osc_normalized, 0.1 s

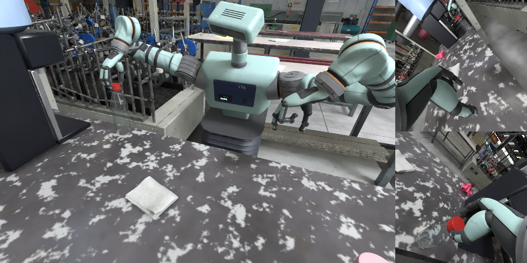R 483 -375 200, 1 0 -100, 96 -27 0, 26, tips 13 20 104, 18 60 105, 3 59 105. L 545 215 193, 0 0 -100, -31 95 0, 36, tips 13 -6 105, 13 -72 105, 5 -37 62. Camera 1053 154 452, -80 -29 -52, -36 93 2

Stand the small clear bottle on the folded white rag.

[0.000, 0.000, 0.006, 0.000, 0.000, 0.000, 0.72, 0.000, 0.000, 0.000, 0.005, -0.009, -0.001, 0.005, -0.013, -0.003, 0.000, 0.000, 0.000, 0.000, 0.000, 0.000, 0.10, 0.000, 0.000, 0.000, 0.000, 0.000, 0.000, 0.000, 0.000, 0.000]
